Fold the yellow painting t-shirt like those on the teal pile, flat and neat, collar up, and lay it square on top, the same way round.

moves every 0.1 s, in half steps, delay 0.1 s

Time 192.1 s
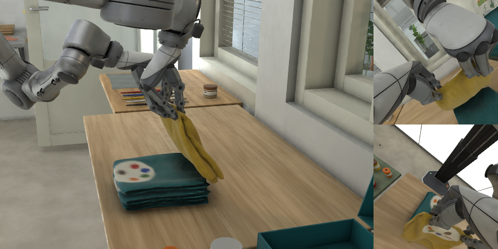C519 R497578495538592511411539476002t516537636i525553635m507557636r489553632e486513415 L487577524540591510412541475002t516461635i527443636m506442637r489448632e387588565

R487514494501500496500t504529489e501486492 L486516498502500498500t503473489
R489512494t504529489e501488494 L488512498500500498500t503473490
Rt504529489e502482498 L494508499500500498500t503473490
Rt504529489 Lt503473490
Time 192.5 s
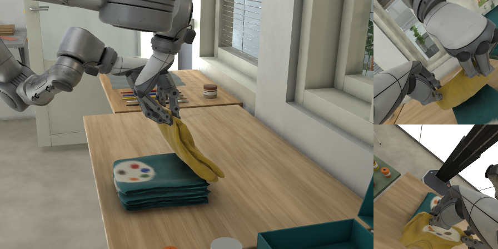C519 R495580494539591511412541476002t516537636i525553635m507557636r489552632e485514414 L485580523541590511413543476002t517461635i527443636m506442637r489448632e384589566

Rt504529489 L500502500t503473489
Rt504529489 Lt503473489
Rt504529489 Lt503473489
Rt504529489 Lt503473490
Rt504529489 Lt503473490
Rt504529489 Lt503473490
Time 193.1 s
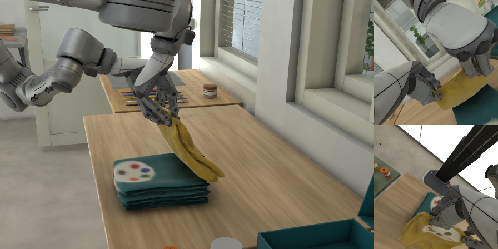C519 R495580494539591511412541477002t516537636i525553635m507557636r489552632e486514414 L485580523541590511413543476002t516461635i527443636m506442637r489448632e384589566

Rt504529489 Lt503473489
Rt504529489 Lt503473489
Rt504529489 Lt503473489
Rt504529489 Lt503473490
Rt504529489 Lt503473490
Rt504529489 Lt503473490
Rt504529489 Lt503473489
Rt504529489 Lt503473489
Rt504529489 Lt503473489
Rt504529489 Lt503473490
Rt504529489 Lt503473490
R498502500t504529489 L498502500t503473490
R494504499500500498500t504529489 L494506499500498498500t503473489
R488508496t504529489 L488510496t503473489
R485510493501500496500t504529489 L485512495501500496500t503473489
R485512495t504529489 L483512495t503473490
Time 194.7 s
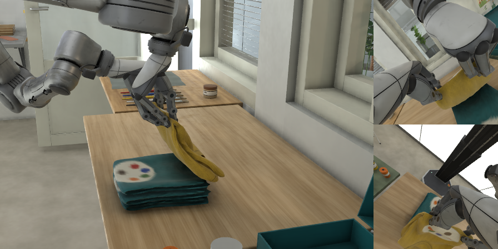C519 R493581493541591512413542477002t516537636i525553635m507557636r489552632e485514413 L483581523543590512414544476002t517461635i527443636m506442637r489448632e382590565

R483514495501500496500t504529489 L483514495501500496500t503473490
R483514495503498494500t504529489 L483516495501498496500t503473490
R481514495503498494500t504529489 L481518495501498494500t503473489
R481518493501500494500t504529489 L481518493501500494500t503473489
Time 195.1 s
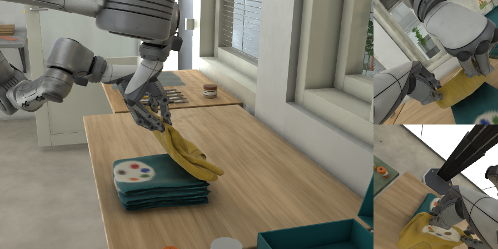C519 R489584493544589513414546477002t516537636i525553635m507556636r489552632e485516411 L480584521546588512415547476002t517461635i527443636m506442637r489448632e376592565

R479520492501500494500t504529489 L481520495503500494500t503473489
R479520494501500494500t504529489 L479520494503500492500t503473490e493498505
R479520494503500492500t504529489 L479522492501500492500t503473490e491500505
R477522494503500492500t504529489 L479522492502500490500t503473490e489502502
